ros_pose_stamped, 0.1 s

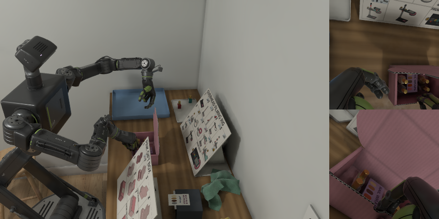R 430 97 54, 18 5 -98, 94 28 19, 0, tips 15 39 123, 24 51 125, 6 51 124, -10 40 63, -21 39 57. L 447 304 210, -30 -84 -45, -52 -25 82, 48, tips 15 -15 124, 24 -78 125, 7 -78 126, -10 -40 66, -21 -40 59. Base. Camera 781 -1108 1142, -13 82 -56, 99 17 3
right_pose: {position: {x: 0.4302, y: 0.0975, z: 0.0537}, orientation: {x: 0.595, y: 0.799, z: 0.075, w: 0.056}}
right_gripper: {position: 0.0000}
right_thumb: {thumb_x: 0.0153, thumb_y: 0.0386, thumb_z: 0.1227}
right_index: {index_x: 0.0241, index_y: 0.0509, index_z: 0.1246}
right_middle: {middle_x: 0.0059, middle_y: 0.0515, middle_z: 0.1237}
right_ring: {ring_x: -0.0098, ring_y: 0.0399, ring_z: 0.0631}
right_little: {little_x: -0.0212, little_y: 0.0391, little_z: 0.0569}
left_pose: {position: {x: 0.4468, y: 0.3036, z: 0.2104}, orientation: {x: 0.790, y: -0.313, z: 0.021, w: 0.526}}
left_gripper: {position: 0.0478}
left_thumb: {thumb_x: 0.0147, thumb_y: -0.0152, thumb_z: 0.1244}
left_index: {index_x: 0.0238, index_y: -0.0780, index_z: 0.1254}
left_middle: {middle_x: 0.0066, middle_y: -0.0781, middle_z: 0.1257}
left_ring: {ring_x: -0.0099, ring_y: -0.0403, ring_z: 0.0657}
left_little: {little_x: -0.0209, little_y: -0.0396, little_z: 0.0592}
base: {forward: 0.0000, left: 0.0000, turn_left: 0.000}

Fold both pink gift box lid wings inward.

right_pose: {position: {x: 0.4286, y: 0.1011, z: 0.0540}, orientation: {x: 0.601, y: 0.793, z: 0.076, w: 0.060}}
right_thumb: {thumb_x: 0.0181, thumb_y: 0.0616, thumb_z: 0.1125}
right_index: {index_x: 0.0206, index_y: 0.0390, index_z: 0.1194}
right_middle: {middle_x: 0.0051, middle_y: 0.0420, middle_z: 0.1182}
right_ring: {ring_x: -0.0099, ring_y: 0.0400, ring_z: 0.0611}
right_little: {little_x: -0.0202, little_y: 0.0401, little_z: 0.0549}
left_pose: {position: {x: 0.4468, y: 0.3038, z: 0.2104}, orientation: {x: 0.790, y: -0.313, z: 0.021, w: 0.526}}
left_gripper: {position: 0.0483}
left_thumb: {thumb_x: 0.0148, thumb_y: -0.0148, thumb_z: 0.1244}
left_index: {index_x: 0.0237, index_y: -0.0782, index_z: 0.1254}
left_middle: {middle_x: 0.0065, middle_y: -0.0781, middle_z: 0.1257}
left_ring: {ring_x: -0.0099, ring_y: -0.0403, ring_z: 0.0654}
left_little: {little_x: -0.0207, little_y: -0.0396, little_z: 0.0592}
base: {forward: 0.0000, left: 0.0001, turn_left: 0.000}
